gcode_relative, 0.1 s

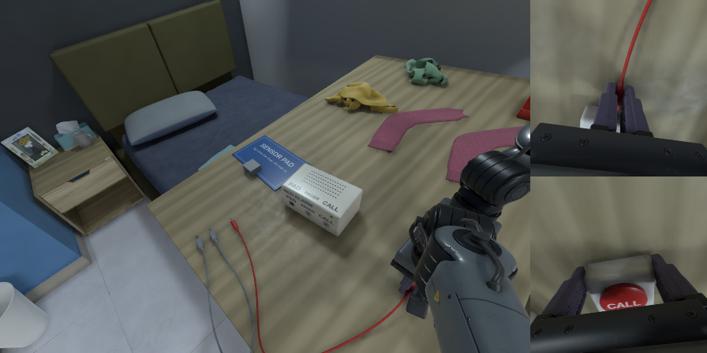R 51 -14 25, 5 20 -98, -97 25 0, 85. L 79 91 24, 1 1 -100, 97 -25 0, 11. Base. Camera 147 359 559, 50 -51 -70, -80 -58 -15

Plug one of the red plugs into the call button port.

T1 G91 G1 X0.0 Y0.0 Z0.0 A0.0 B0.0 C0.0 S74.6
T2 G91 G1 X0.0 Y0.0 Z0.0 A0.0 B0.0 C0.0 S0.3
